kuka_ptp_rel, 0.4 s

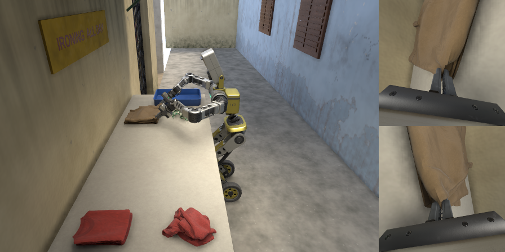R joints 98 44 -100 114 -133 57 -10, 549 -105 59, 74 24 -62, 64 0 77, 4. L joints 93 49 -94 116 -133 59 -16, 547 135 60, 75 -21 -63, -64 1 -77, 6. Torso joints 236. Base. Camera 323 2014 923, -2 -89 -45, -100 2 -1

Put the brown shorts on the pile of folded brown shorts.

R: PTP_REL {A1 1.10, A2 2.44, A3 0.49, A4 2.31, A5 1.35, A6 0.47, A7 -1.03}
R: GRIP(22.2)
L: PTP_REL {A1 0.87, A2 1.93, A3 0.56, A4 1.91, A5 1.21, A6 0.53, A7 -0.70}
L: GRIP(22.3)
